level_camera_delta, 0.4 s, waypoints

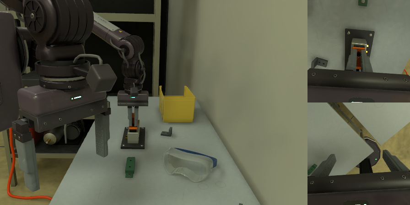R -120 205 347, 0 100 0, -62 0 -78, 110. L -70 369 921, 0 100 0, -100 0 -3, 9. Base. Camera 460, 1 30 95, 100 -2 0

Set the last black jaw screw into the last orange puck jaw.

R500500500500500500500 L500500500500500500515 B500500500
